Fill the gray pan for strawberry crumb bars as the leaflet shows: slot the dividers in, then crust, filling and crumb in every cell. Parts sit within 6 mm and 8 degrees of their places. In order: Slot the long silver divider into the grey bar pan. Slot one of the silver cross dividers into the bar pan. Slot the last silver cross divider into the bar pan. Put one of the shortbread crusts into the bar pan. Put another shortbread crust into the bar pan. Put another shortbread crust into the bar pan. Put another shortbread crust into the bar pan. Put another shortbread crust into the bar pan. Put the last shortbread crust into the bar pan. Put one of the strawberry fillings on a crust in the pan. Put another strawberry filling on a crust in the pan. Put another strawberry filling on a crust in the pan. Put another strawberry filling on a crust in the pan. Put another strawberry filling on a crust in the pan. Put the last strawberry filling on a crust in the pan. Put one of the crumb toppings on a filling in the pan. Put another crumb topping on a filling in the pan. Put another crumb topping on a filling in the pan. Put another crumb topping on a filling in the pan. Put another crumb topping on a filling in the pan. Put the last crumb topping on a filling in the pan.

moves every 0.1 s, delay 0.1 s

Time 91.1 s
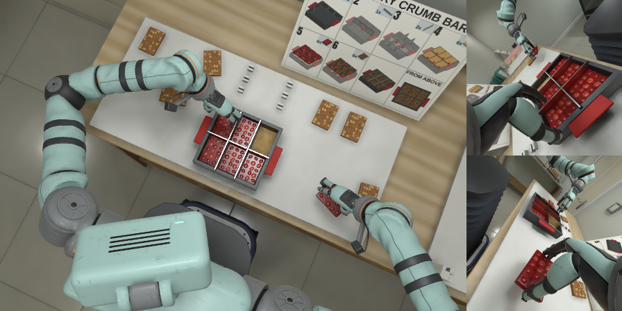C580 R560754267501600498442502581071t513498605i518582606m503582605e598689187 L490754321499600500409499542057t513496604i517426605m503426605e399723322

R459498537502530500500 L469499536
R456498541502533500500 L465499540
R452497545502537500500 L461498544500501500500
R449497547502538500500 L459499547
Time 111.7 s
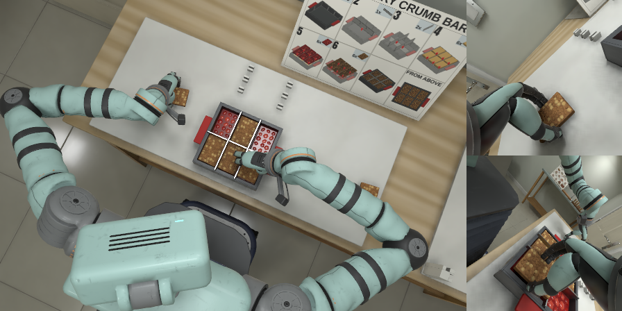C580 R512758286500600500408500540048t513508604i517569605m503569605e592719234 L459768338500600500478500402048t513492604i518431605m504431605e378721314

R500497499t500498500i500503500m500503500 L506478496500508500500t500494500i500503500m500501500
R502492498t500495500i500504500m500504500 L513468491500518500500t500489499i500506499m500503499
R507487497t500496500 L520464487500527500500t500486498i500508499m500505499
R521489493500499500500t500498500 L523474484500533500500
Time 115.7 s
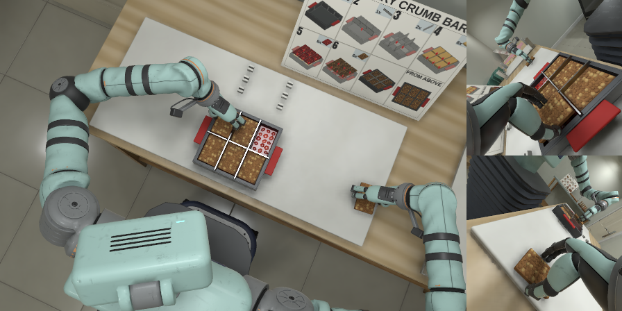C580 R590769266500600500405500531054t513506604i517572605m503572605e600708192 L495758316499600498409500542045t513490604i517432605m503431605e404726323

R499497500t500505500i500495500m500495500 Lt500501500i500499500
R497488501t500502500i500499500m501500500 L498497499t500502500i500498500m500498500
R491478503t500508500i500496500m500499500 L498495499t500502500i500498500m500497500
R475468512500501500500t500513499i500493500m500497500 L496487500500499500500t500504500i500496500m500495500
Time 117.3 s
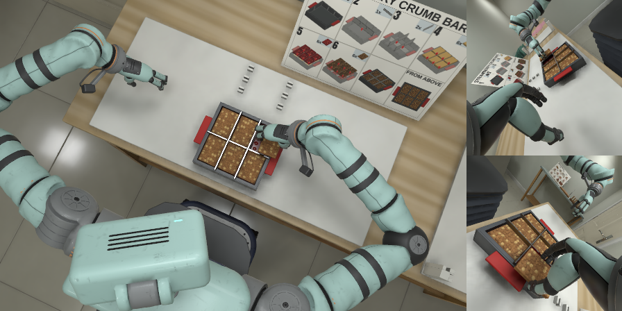C580 R523754303501600499409501541045t513511604i518568605m503569605e590717241 L445741335500600500400500507057t513496604i517426605m503426605e360703301

hold
hold
hold
hold
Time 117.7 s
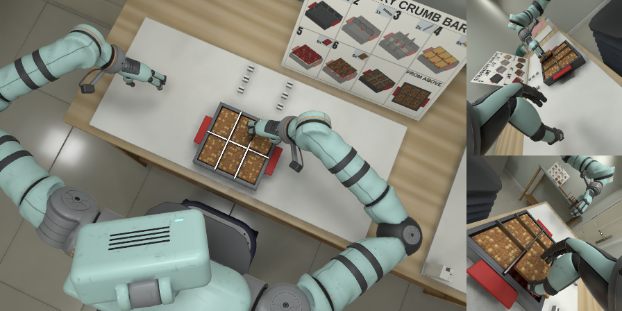C580 R520754304500600500409500541045t513511604i518568605m503569605e589718241 L445742335500600500400500507057t513496604i517426605m503426605e360703301

hold
R501499499
L500498499
hold
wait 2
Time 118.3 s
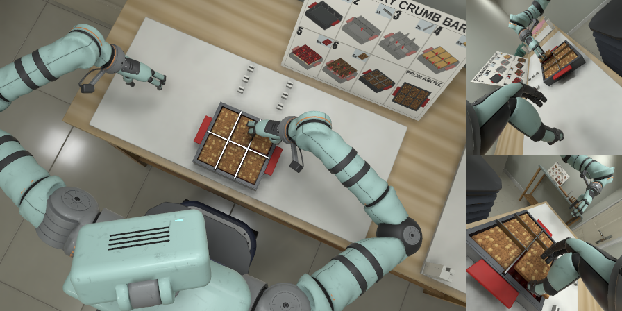C580 R521755304500600500409500541045t513511604i518568605m503569605e589718241 L445742335500600500400500507057t513496604i517426605m503426605e360703301

R501503499
R502506499499500500500
R501506498
R500505498
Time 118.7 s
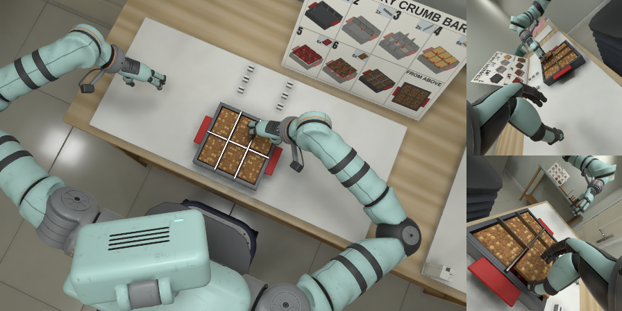C580 R521757304500600499409500541045t513511604i518568605m503569605e589719241 L445742335500600500400500507057t513496604i517426605m503426605e360703301

hold
hold
Rt501511499i500493499m500496500
R500498499t500504500i500498500m500499500
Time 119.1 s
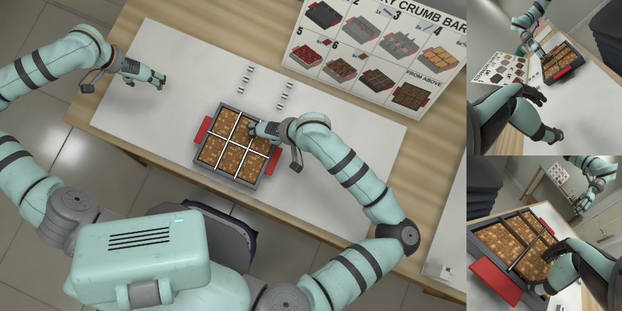C580 R521758304500600499409500541045t513511604i518568605m503569605e589720241 L445742335500600500400500507057t513496604i517426605m503426605e360703301

Rt500499500i500501500m500501500
Rt500499500i500501500m500501500
Rt500498500i500502500m500502500
R501495498t500498500i500502500m500503500
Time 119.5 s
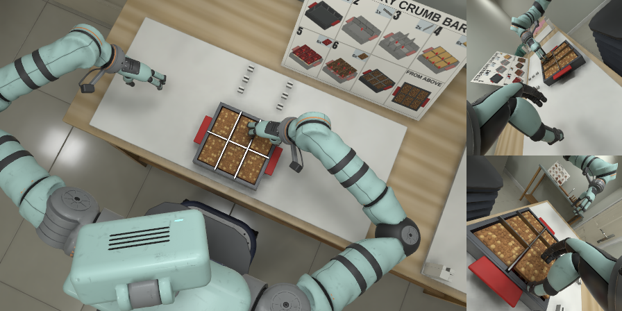C580 R521757304500600499409500541050t513508605i518570605m503571605e589720241 L445742335500600500400500507057t513496604i517426605m503426605e360703301

R503487497500501500500t500496500i500504500m500504500
R508478495500502500500
R524467487500505500500
R540461478500508500500
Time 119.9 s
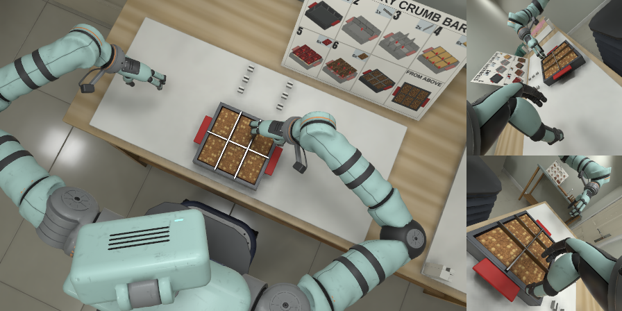C580 R526748302500600499410500545056t513505605i518574605m503574605e592713237 L445742336500600500400500507057t513496604i517426605m503426605e360703301

R553471471500511500500
R561485467500513500500
R563494466500513500500
R561498467500513500500
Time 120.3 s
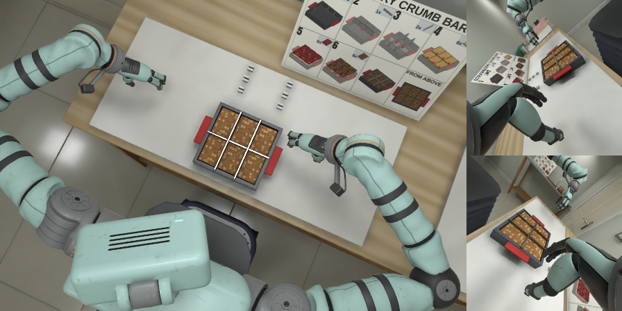C580 R554740287500600501422499562056t513505605i518574605m503574605e601703210 L445741335500600500400500507057t513496604i517426605m503426605e360703301

R552499473499511500500
R539500480499508499500
R522501488
R508502495500502500500
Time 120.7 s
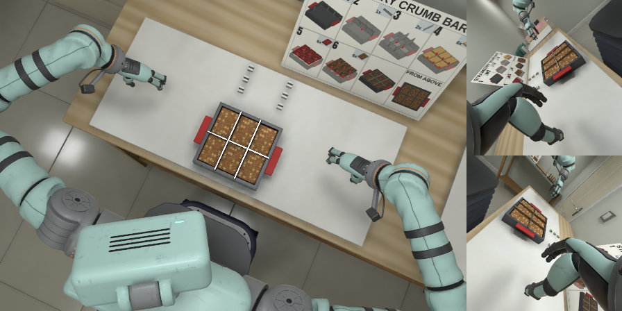C580 R568741280500600500428500569056t513505605i518574605m503574605e600696194 L445742335500600500400500507057t513496604i517426605m503426605e361703301

hold
hold
hold
hold
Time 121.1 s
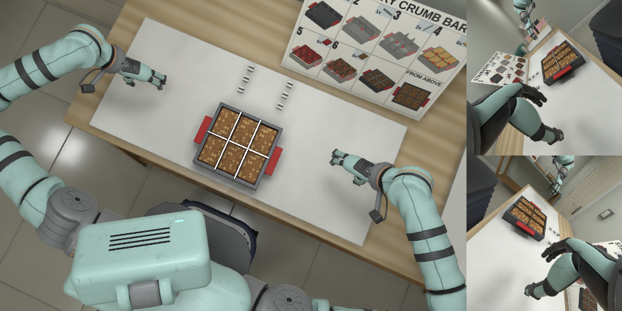C580 R569741280500600500429500570056t513505605i518574605m503574605e600696194 L445742335500600500400500507057t513496604i517426605m503426605e361703301

hold
hold
R499499499
hold
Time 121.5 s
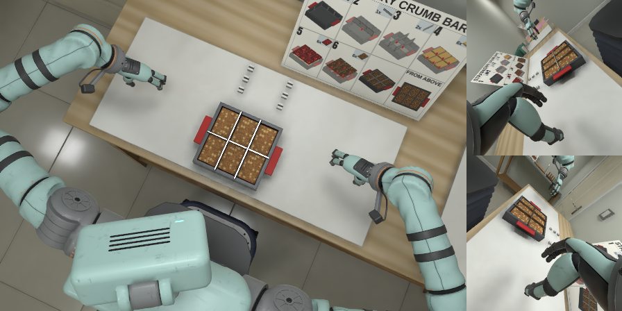C580 R568742280500600500429500570056t513505605i518574605m503574605e600696194 L445742335500600500400500507057t513496604i517426605m503426605e361703301

hold
hold
hold
hold
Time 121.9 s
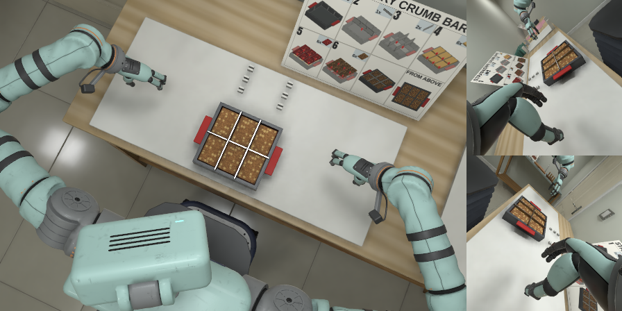C580 R568742280500600500429500570056t513505605i518574605m503574605e600696194 L445742335500600500400500507057t513496604i517426605m503426605e361703301

done
